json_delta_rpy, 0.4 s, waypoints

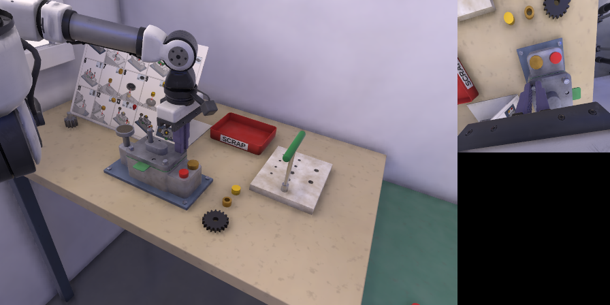R 622 18 98, 0 0 -100, -100 0 0, 9. Base. Camera 124 -336 517, 74 34 -58, 46 -88 7

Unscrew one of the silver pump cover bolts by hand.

{"arm": {"position": {"x": 0.1, "y": 0.5, "z": 0.0}, "rotation": {"roll": 0.0, "pitch": 0.0, "yaw": 16.9}, "grip": 0.06}}
